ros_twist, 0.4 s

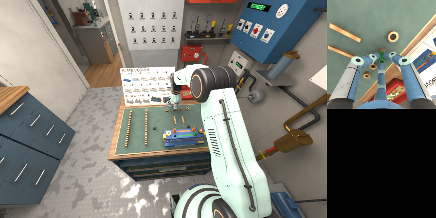R 609 77 55, 0 0 -100, 100 1 0, 11, tips 0 -13 148, 12 7 148, -12 7 148. Base. Head -5 49. Camera 46 204 680, 66 -5 -75, -8 -100 0

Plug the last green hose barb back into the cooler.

twist: {linear: {x: 0.000, y: 0.000, z: 0.000}, angular: {x: 0.00, y: 0.00, z: 0.00}}
gripper: {position: 0.000}
thumb: {thumb_x: 0.000, thumb_y: 0.033, thumb_z: -0.018}
index: {index_x: -0.042, index_y: -0.022, index_z: -0.028}
middle: {middle_x: 0.040, middle_y: -0.024, middle_z: -0.028}
cmd_vel: {linear: {x: 0.000, y: 0.000}, angular: {z: 0.000}}
head: {pan: 0.00, tilt: 0.00}
